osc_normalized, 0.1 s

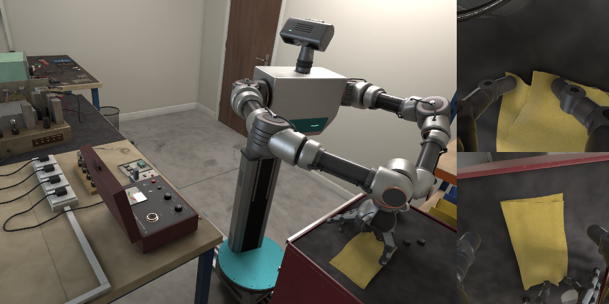R 669 -147 1096, -4 -1 -100, -97 -25 4, 110, tips 0 -65 145, 23 102 129, 0 63 146, -23 99 132. L 560 62 977, -2 9 -100, 91 42 2, 34, tips 0 28 144, 23 -101 131, 0 -24 145, -23 -101 131. Base. Camera 1052 -792 1682, -78 39 -48, 39 92 11

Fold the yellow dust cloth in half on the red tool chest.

[0.000, 0.000, 0.000, 0.000, 0.000, 0.000, -0.74, 0.000, 0.000, 0.000, 0.000, 0.000, 0.000, 0.000, 0.000, 0.000, 0.000, 0.000, 0.000, 0.000, 0.000, 0.000, 0.000, 0.000, 0.000, 0.79, 0.000, -0.014, 0.003, 0.000, 0.012, 0.011, 0.000, 0.009, 0.002, 0.000, 0.009, 0.008, 0.000, 0.000, 0.000]
